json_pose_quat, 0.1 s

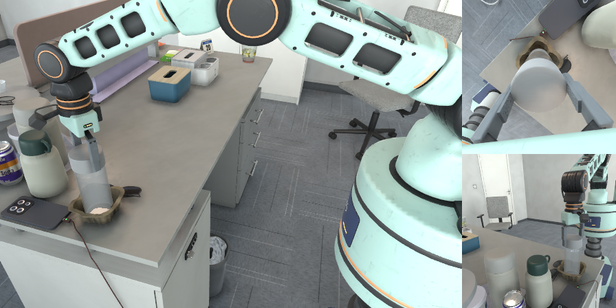R 755 104 167, 0 0 -100, 88 -48 0, 71. Camera 295 615 613, 20 -80 -56, -96 -27 5
{"arm": {"position": [0.755, 0.104, 0.167], "rotation": [0.000, -0.861, -0.509, -0.003], "gripper": 0.071}}

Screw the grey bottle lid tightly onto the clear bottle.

{"arm": {"position": [0.754, 0.104, 0.138], "rotation": [0.000, -0.926, -0.377, -0.001], "gripper": 0.058}}
